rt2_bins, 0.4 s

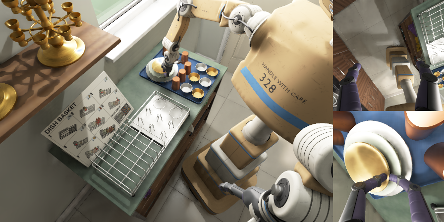R 128 -658 900, -3 -36 -93, 26 90 -36, 1, tips 0 -11 143, 0 7 143. L 440 172 1338, 0 0 -100, 0 -100 0, 126, tips 0 75 146, 0 -74 147. Base. Camera 614 93 1848, -30 -44 -85, -84 55 1

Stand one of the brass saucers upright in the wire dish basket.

0 128 128 132 128 128 128 255 128 135 124 128 119 122 128 128 128 128 128 128 0 128 128 128 128 128 128 128 128 128
